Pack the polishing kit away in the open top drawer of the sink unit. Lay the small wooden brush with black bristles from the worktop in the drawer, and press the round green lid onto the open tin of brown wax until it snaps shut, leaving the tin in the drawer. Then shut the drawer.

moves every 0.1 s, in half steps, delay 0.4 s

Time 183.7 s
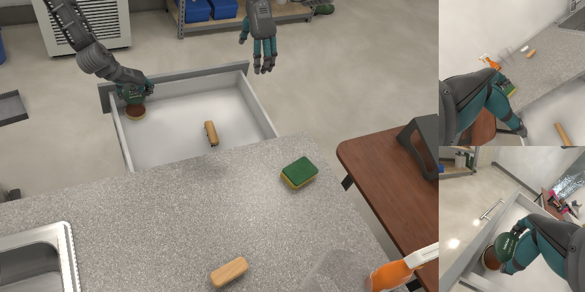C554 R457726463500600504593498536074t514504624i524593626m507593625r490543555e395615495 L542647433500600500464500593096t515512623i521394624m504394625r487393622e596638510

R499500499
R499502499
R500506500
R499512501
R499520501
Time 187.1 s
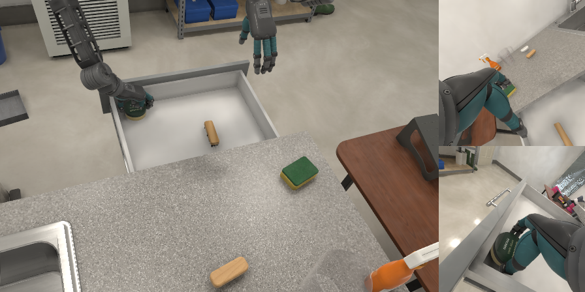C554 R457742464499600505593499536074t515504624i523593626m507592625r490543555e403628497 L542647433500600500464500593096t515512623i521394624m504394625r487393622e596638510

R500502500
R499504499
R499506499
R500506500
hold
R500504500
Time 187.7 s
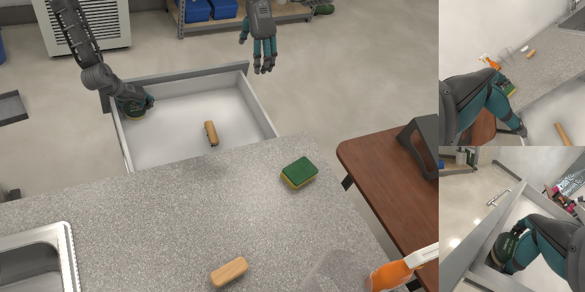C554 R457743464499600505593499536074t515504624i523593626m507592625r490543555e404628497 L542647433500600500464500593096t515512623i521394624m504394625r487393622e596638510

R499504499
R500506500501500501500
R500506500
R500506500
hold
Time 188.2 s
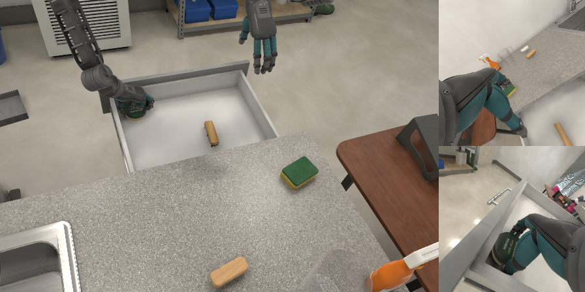C554 R457744464499600505593499536074t515504624i523593626m507592625r490543555e405629497 L542647433500600500464500593096t515512623i521394624m504394625r487393622e596638510

hold
Rt501519500i499491501m500490500r500500501
R501504501t502533497i498484501m500483499
Rt503543492i498478499m500478497
R501506501t503544492i498478499
Rt503545491i498477499m500477497
R499508501t503544491
R500510503
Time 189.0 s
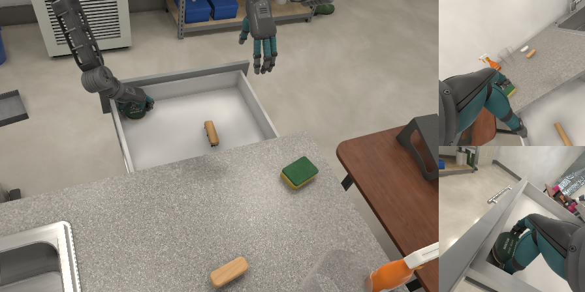C554 R457745464499600505593499536073t515504625i523592626m507592625r490543556e405630497 L542647433500600500464500593096t515512623i521394624m504394625r487393622e596638510

R501512501
R500514503
R500514503
R500514503
R500516503
R500518503
R500518503
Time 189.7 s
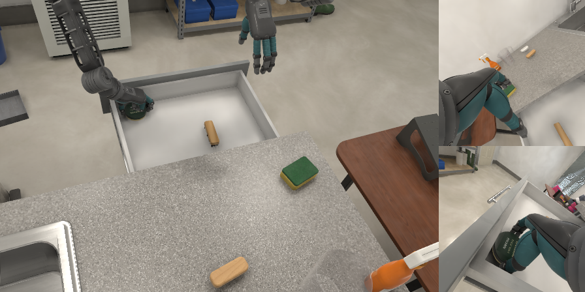C554 R457746464499600505593499537072t516505625i524592626m507592625r490543556e406630497 L542647433500600500464500593096t515512623i521394624m504394625r487393622e596638510

R500518503
hold
hold
hold
R499518504
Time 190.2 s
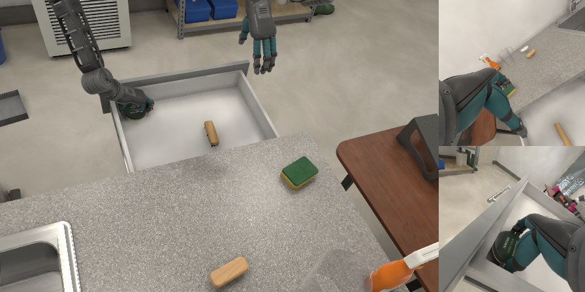C554 R457747464500600506593498537072t515505624i524592626m507591625r490543556e407631497 L542647433500600500464500593096t515512623i521394624m504394625r487393622e596638510

R499520504
R499520504
R499520504
R500520506
R500522506
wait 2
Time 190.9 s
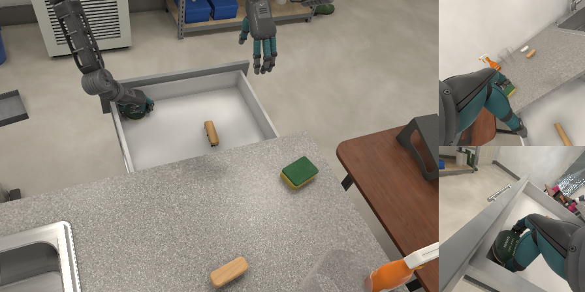C554 R457747463500600505593498537071t514506624i524593625m507591625r490543556e407632497 L542647433500600500464500593096t515512623i521394624m504394625r487393622e596638510

hold
R500516508t501522498i499489500m499490499
R500512508t500501500i500499500m500499500
R500506506t500498500i500502500m500502500
R500502506t500496500i500504500m501504500
R499498504t501487499i500510500m501510501r500499502
R499496501i500506501m500510501r500498506
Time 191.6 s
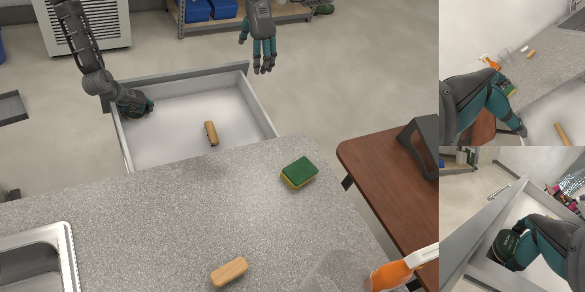C554 R457748463499600505593499536070t514506624i524592625m506590625r490543556e407632497 L542647433500600500464500593096t515512623i521394624m504394625r487393622e596638510

R500496500t501495500i499500500m500508500r500497507
R500496500t500502501i500495500m499498500r500498506
Rt500504501i500496500m500495500
Rr500500502
Ri500499500m500498500
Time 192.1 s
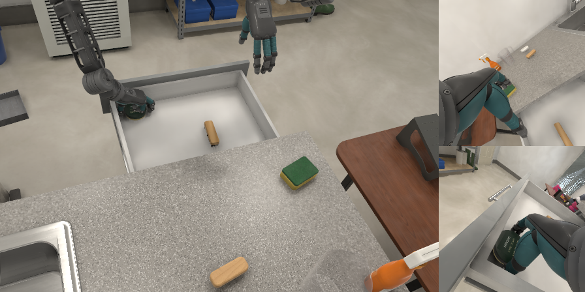C554 R457747464499600505593499536093t515493623i524602626m507601625r490541560e407631497 L542647433500600500464500593096t515512623i521394624m504394625r487393622e596638509

Rr500500501
hold
R500498500
R499496501e497500508
R497494503
R500494506
hold
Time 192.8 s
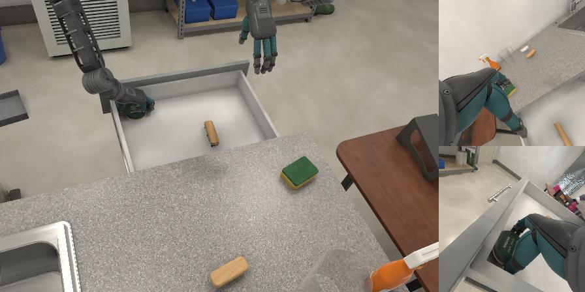C554 R457747464499600505593499536085t515497624i524596626m506597625r490540566e406631497 L542647433500600500464500593096t515512623i521394624m504394625r487393622e596638510

R500498500
hold
hold
Rt500505500i500496500m500495500
hold
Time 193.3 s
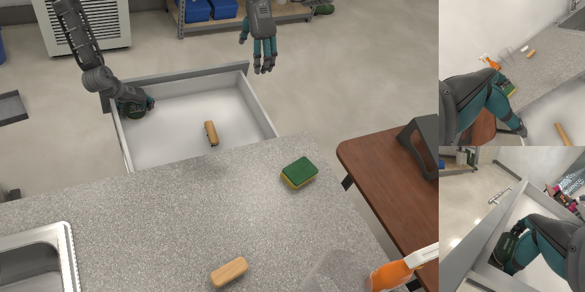C554 R457746465499600505593499536085t515497624i524596626m506597625r490540566e405630498 L542647433500600500464500593096t515512623i521394624m504394625r487393622e596638509

Rt500505500i500496500m500495500
Rt499500500i500496500m500495500
Rt500504500i500499500m500499500
Rt501511501i500498500m500497500r500500498
Rt501517501i499496501m500495500r500500497
Ri499494501m500493500r500500497
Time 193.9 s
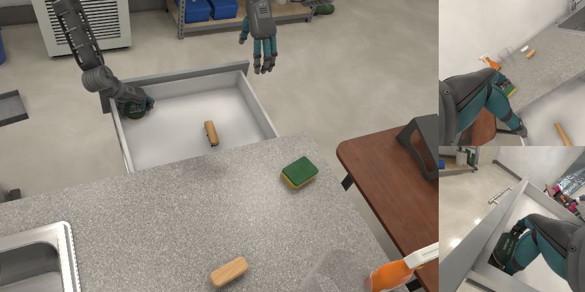C554 R457746465499600505593499536076t515500624i524592626m506591625r490540566e405630498 L542647433500600500464500593096t515512623i521394624m504394625r487393622e596638509

Ri499492500m500491499r500500497
Rt500514500r500500497
Rr500500497
Rm500492500r500501497
hold
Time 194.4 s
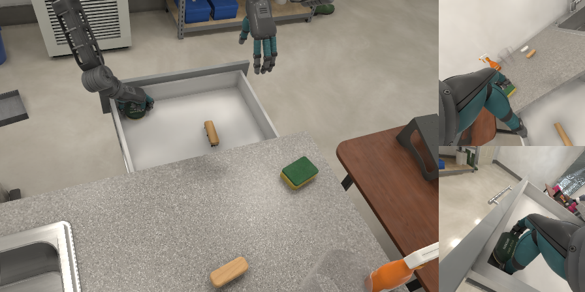C554 R457745465499600505593499536074t515503625i524592626m506592625r490540562e405630498 L542647433500600500464500593096t515512623i521394624m504394625r487393622e596638509

Rr500501498
R500498500
R500496500r500501498
R500494497
R500492497
R500492497
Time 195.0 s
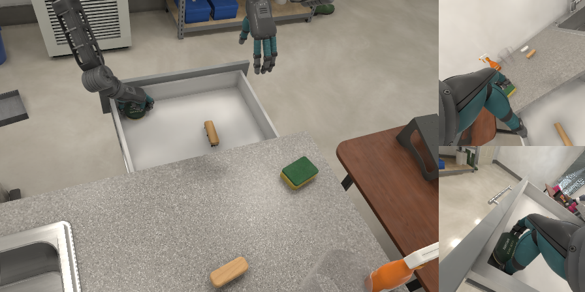C554 R457746465499600505593499536074t515503625i523591625m506591625r490541558e405630498 L542647433500600500464500593096t515512623i521394624m504394625r487393622e596638509

R500492497
R500494497
R501494499
R500496500
hold
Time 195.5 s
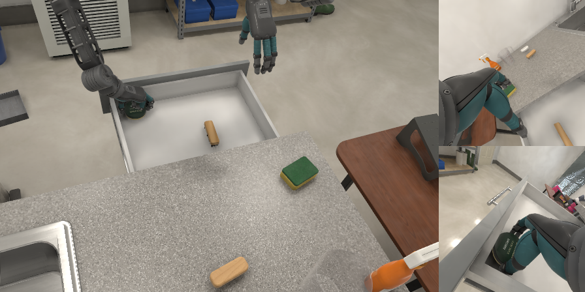C554 R457744464499600505593499536074t515503625i523591625m506591625r490542556e404629498 L542647433500600500464500593096t515512623i521394624m504394625r487393622e596638509

hold
hold
R500502500
R500506500
R500508500
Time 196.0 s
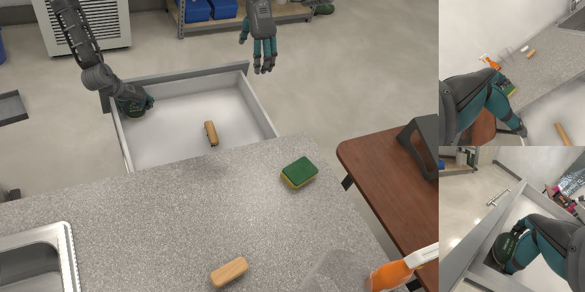C554 R457743464499600505593499536074t515503625i523591625m506591625r490542556e404629498 L542647433500600500464500593096t515512623i521394624m504394625r487393622e596638509

R500508500
R501506499
R501506499
R500504500
R499504501
hold
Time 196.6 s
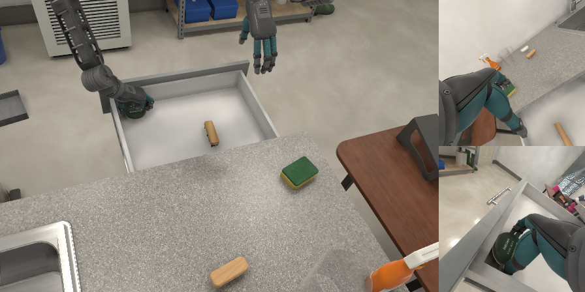C554 R457745464499600505593499536074t515503625i523591625m506591625r490542556e405630498 L542647433500600500464500593096t515512623i521394624m504394625r487393622e596638509

hold
hold
Rt500511500i500495500m500494499r500501500
Rt500504500i500498500m500498500
Rt500499500i500501500m500501500r500499500
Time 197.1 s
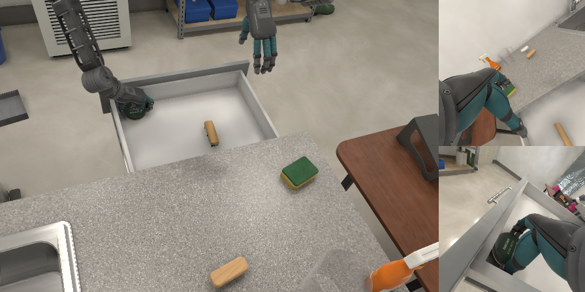C554 R457746464499600505593499536074t515502625i524591625m506591625r490543556e406630498 L542647433500600500464500593096t515512623i521394624m504394625r487393622e596638509

Rt500497500i500503500m500503500r500499500
Rt500497500i500504500m500504500
hold
Rm500502500r500499504
Rr500499505
Rr500499505
Rt500499500r500499506
hold
Rr500500503
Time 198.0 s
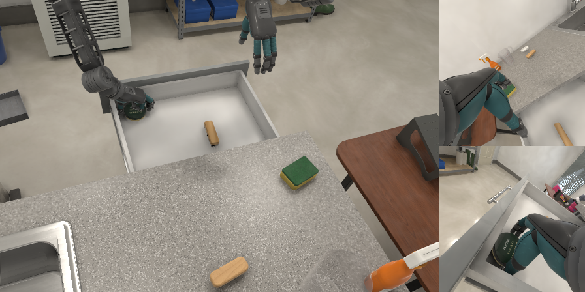C554 R457746464499600505593499536083t515498624i524596625m506596625r490541558e406630498 L542647433500600500464500593096t515512623i521394624m504394625r487393622e596638509

hold
R500498500
R500490500
R501480499
R501466499
R501456499
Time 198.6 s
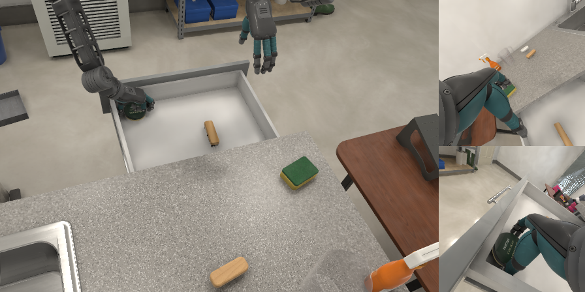C554 R457746464499600505593499536084t515497624i524596625m506596625r490540566e406630498 L542647433500600500464500593096t515512623i521394624m504394625r487393622e596638509

R503450500
R504452501
R504462501
R504474499
R504486499
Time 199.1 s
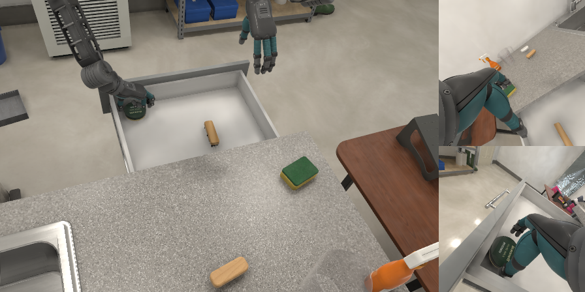C554 R457738464499600505593499536084t515497624i524596625m506596625r490540566e400624497 L542647433500600500464500593096t515512623i521394624m504394625r487393622e596638509

hold
hold
hold
Re500496492
Re497484477
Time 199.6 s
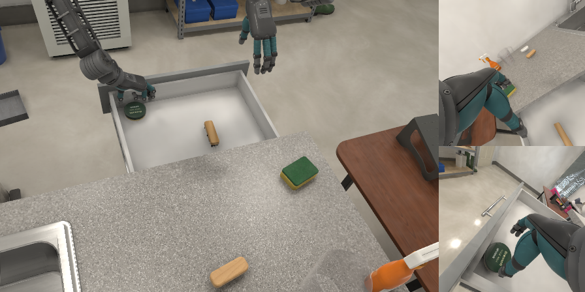C554 R458730464499600505593499536084t515497624i524596625m506596625r490540566e397619496 L542647433500600500464500593096t515512623i521394624m504394625r487393622e596638509

Re496476462
Re496474459
Re499476462
Re502478465
Re503480466
Re503482469
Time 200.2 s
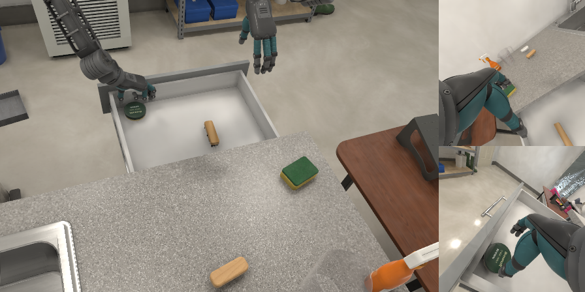C554 R458731464499600505593499536084t515497624i524596625m506596625r490540566e397615490 L542647433500600500464500593096t515512623i521394624m504394625r487393622e596638510

Re505482470
Re506484472
Re506484472
Re506486475
Re507486473
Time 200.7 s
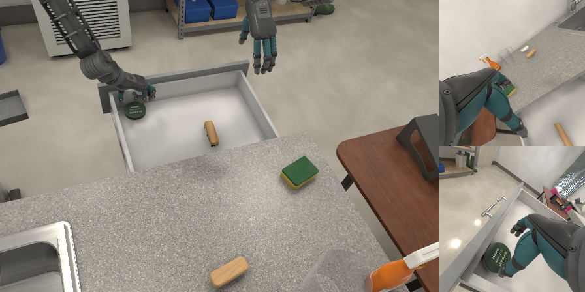C554 R458731464499600505593499536084t515497624i524596625m506596625r490540566e397610481 L542647433500600500464500593096t515512623i521394624m504394625r487393622e596638510

Re507486476
Re507488479
Re509488477
Re510488476
Re512488475
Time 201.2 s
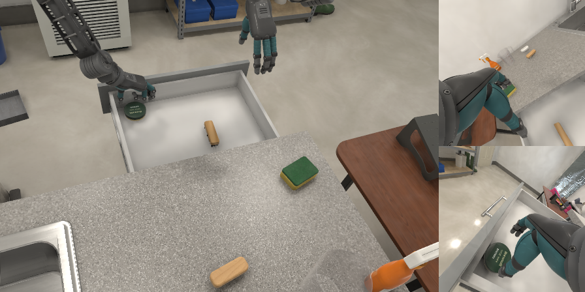C554 R458731464499600505593499536084t515497624i524596625m506596625r490540566e399607474 L542647433500600500464500593096t515512623i521394624m504394625r487393622e596638510

Rt500503500i500497500m500498500e512486475
R501492501499502499500t500505500i500494500m500495500
R504482504499506499500t500505500i500494500m500495500
R507468507497512497500t500505500i500494500m500495500
R510458507499518496500t500505500i500494500m500495500
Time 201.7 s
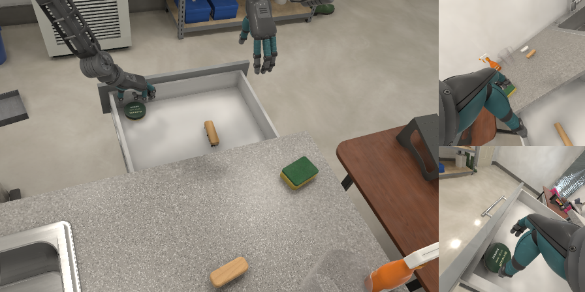C554 R458730464499600505593499536084t515497624i524596625m506596625r490540566e402603468 L542647433500600500464500593096t515512623i521394624m504394625r487393622e596638510

R513450513497524494500t500505500i500494500m500495500
R514448520496528493500t500505500i500494500m500495500
R517456529494528491500t500504500i500495500m500495500
R515472533496528490500t500504500i500495500m500495500
R514484534497526491500t500504500i500495500m500495500
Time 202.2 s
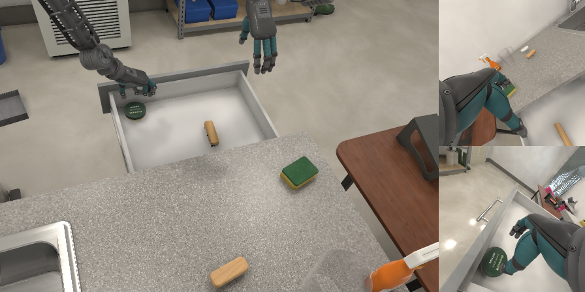C554 R461722465502600503597497524065t515506624i524585625m506587625r490540566e397597472 L542647433500600500464500593096t515512623i521394624m504394625r487393622e596638510

R511492531499524493500t500504500i500495500m500495500
R510496527497520494500t500504500i500495500m500495500
R510498527497518494500t500504500i500495500m500495500
R511498531497518494500t500504500i500496500m500495500e490508530
R509500533497522494500t500504500i500496500m500495500e491510531
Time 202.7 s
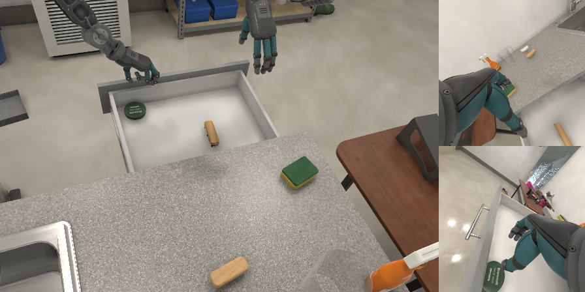C554 R464715473509600499600491503052t515512624i524577625m506580625r490540566e391592480 L542647433500600500464500593096t515512623i521394624m504394625r487393622e596638510

R509500533496524493500t500505500i500496500m500495500e491512534
R508500540496526493500t500505500i500496500m500495500e491514539
R511500545497530491500t500505500i500496500m500495500
R513500551496534490500t500505500i500496500m500495500
R515500553494534491500t500505500i500496500m500495500
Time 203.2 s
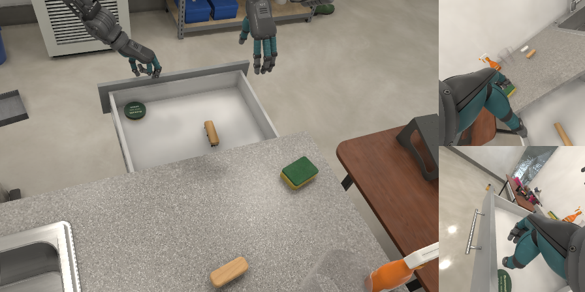C554 R467714480513599495598486485038t515518624i524570625m506572625r490540566e389595488 L542647433500600500464500593096t515512623i521394624m504394625r487393622e596638510

R515500553494534491500t500505500i500496500m500495500
R516500551496534490500t500505500i500495500m500495500
R515502553496534490500t500505500i500495500m500495500
R513500554496534490500t500505500i500495500m500495500
R513502554496536490500t500505500i500495500m500495500
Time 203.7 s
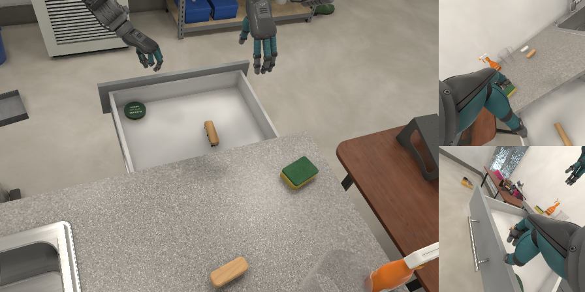C554 R471714493519597486587477457022t515526624i524563625m506563625r490540566e387600500 L542647433500600500464500593096t515512623i521394624m504394625r487393622e596638510

R518504553494536491500t500505500i500495500m500495500
R519512551496534493500t500505500i500495500m500495500
R519522548496534493500t500505500i500495500m500495500
R521534541493532493500t500505500
R525546537493532493500t500505500
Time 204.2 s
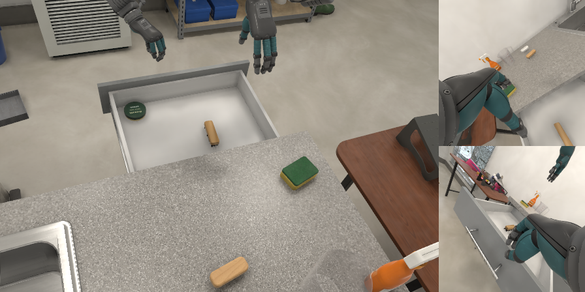C554 R474714505522595477570469435007t515533625i524556625m506556626r490540566e390609516 L542647433500600500464500593096t515512623i521394624m504394625r487393622e596638510

R526558530494530494500t500503499i499498499m500498499
R524566524494526497500t501511496i498494498m500495497r500500499
R520572517496520499500t502519492i497491496m499491495r500500497
R515576507497514497500t501512495i499494497m499495497
R510572499499508499500t500502499i500499499m500500499r500500497
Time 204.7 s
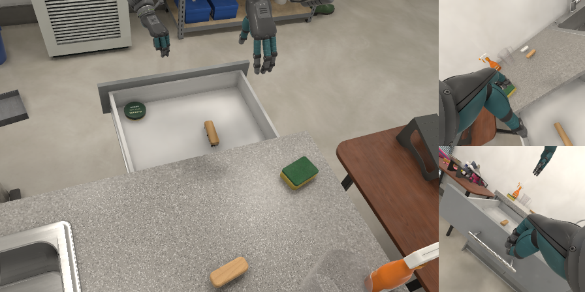C554 R480722515519592466546461420000t515540625i524551626m506550626r490540566e401623536 L542647433500600500464500593096t515512623i521394624m504394625r487393622e596638509

R506564494500504500500m501500500r500500497
R503550494501502501500r500500497
R503538494r500501498
R503524497
R501512499r500501500
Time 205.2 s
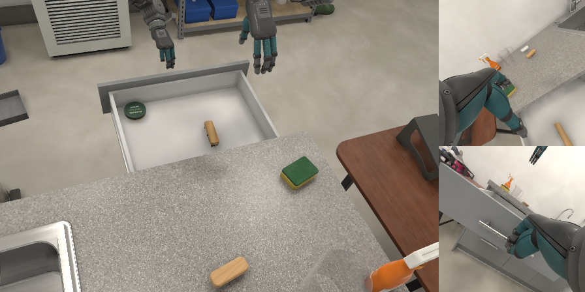C554 R484742518516590460533457416000t515542624i524550625m506550625r490540561e417636542 L542647433500600500464500593096t515512623i521394624m504394625r487393622e596638509

Rr500500501
hold
hold
R501500496
R504500490
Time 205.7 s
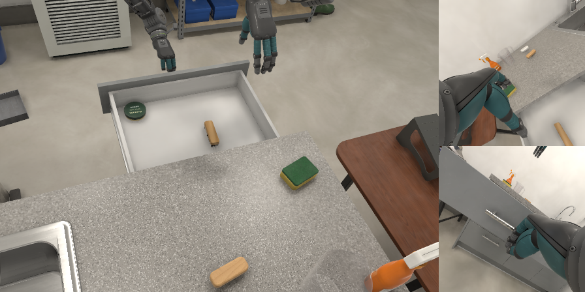C554 R484748517516591461533458416000t515541624i524550625m507550625r490541560e422639542 L542647433500600500464500593096t515512623i521394624m504394625r487393622e596638510

R507500485
R507498482
R507498482
R506500483
R506502483
R507502479
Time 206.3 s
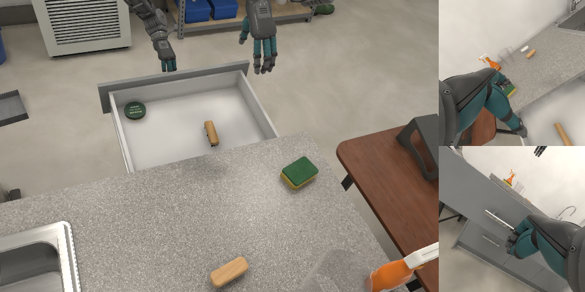C554 R485748514516591461533458416000t515541624i524550625m507550625r490541560e421639541 L542647433500600500464500593096t515512623i521394624m504394625r487393622e596638510

R509502475t500504499
R512502472t500503499
R513502468m499501500
R515502463
R515502455
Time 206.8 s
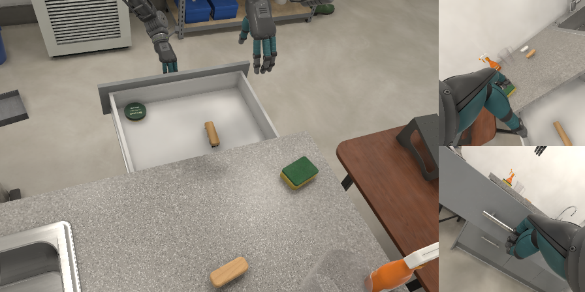C554 R487748510516591461533458416000t515541624i524550625m506548625r490541560e422640540 L542647433500600500464500593096t515512623i521394624m504394625r487393622e596638510

R515502449m500501500
R516502445
R519500439
R521500435
R521500435
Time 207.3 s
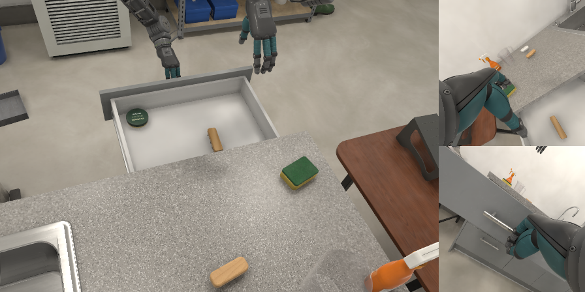C554 R491748502516591461533458416000t515541624i524550625m506548624r490541560e422641538 L542647433500600500464500593096t515512623i521394624m504394625r487393622e596638510

R522500437e509512475
R524500438
R524500438
R526500438
R526500438
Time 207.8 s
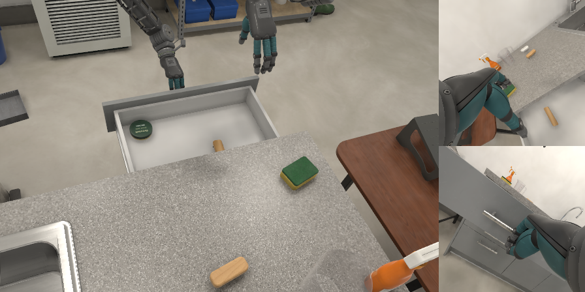C554 R495748489515591461533458416000t515541624i524550625m506548624r490541560e424644533 L542647433500600500464500593096t515512623i521394624m504394625r487393622e596638510

R525500440
R524500438
R524500438
R524498438
R524498438e517512472
